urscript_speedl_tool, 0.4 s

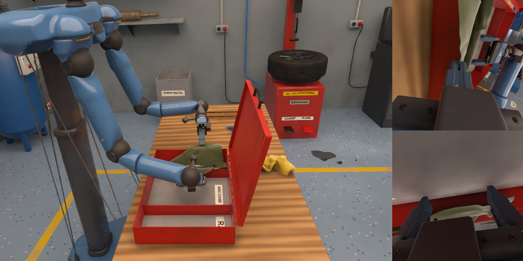R -54 805 1075, -3 66 75, -100 0 -4, 94. L -1 738 1299, -2 56 -83, -1 -83 -56, 2. Base. Camera 834, -2 45 89, 100 4 0

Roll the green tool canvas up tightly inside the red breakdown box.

speedl(in_tool([-0.035, -0.004, 0.037, -0.04, 0.01, -0.06]), a=5) # right
rq_move(0) # right
speedl(in_tool([0.000, 0.000, 0.000, 0.00, 0.00, 0.00]), a=5) # left
rq_move(251) # left
set_base([0.000, 0.000, 0.000])
